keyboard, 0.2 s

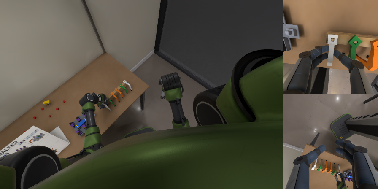R 144 687 291, 2 99 -13, -15 -12 -98, 25, tips 0 -22 146, 12 21 147, -12 21 147. L -312 923 287, -4 100 -4, 67 6 74, 9, tips 0 14 146, 12 -12 147, -12 -12 147. Base. Camera 1006, 0 93 38, 100 0 0

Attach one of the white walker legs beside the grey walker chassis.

L> r4 x9 thumb 0 -5 -3 index 0 4 -2 middle 0 5 -3
